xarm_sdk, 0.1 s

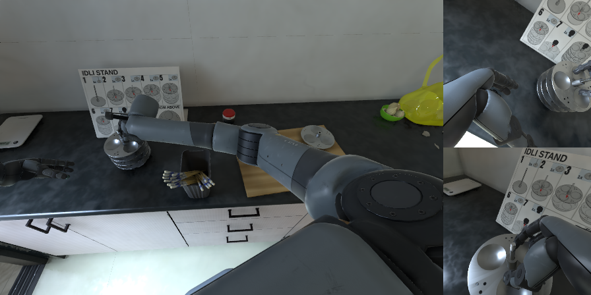R 714 88 134, -4 50 -87, 100 -1 -5, 25, tips 17 18 124, 26 74 125, 6 44 75, -13 40 67. L 625 273 149, -22 -79 -57, -81 -18 56, 96, tips 17 13 122, 29 -106 123, 6 -107 125, -18 -107 121. Camera 119 -34 653, 57 -28 -77, -44 -90 0
right.set_servo_cartesian([714.3, 87.5, 133.5, -176.6, -29.8, 87.5])
right.set_gripper_position(217)
right.move_thumb(16.9, 18.2, 123.6)
right.move_index(26.0, 74.5, 125.4)
right.move_middle(5.6, 43.9, 74.8)
right.move_ring(-13.1, 40.0, 66.5)
left.set_servo_cartesian([624.8, 273.2, 149.2, 135.5, -36.6, -46.8])
left.set_gripper_position(850)
left.move_thumb(16.9, 12.6, 122.0)
left.move_index(29.1, -106.0, 123.5)
left.move_middle(5.6, -106.9, 124.6)
left.move_ring(-18.0, -107.0, 121.0)

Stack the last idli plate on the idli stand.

right.set_servo_cartesian([714.2, 68.7, 147.2, -176.6, -29.8, 87.5])
right.move_thumb(17.1, 18.3, 123.6)
right.move_index(25.7, 74.6, 125.4)
right.move_middle(5.6, 44.0, 74.9)
right.move_ring(-13.2, 40.0, 66.6)
left.set_servo_cartesian([624.8, 273.0, 149.2, 135.5, -36.6, -46.8])
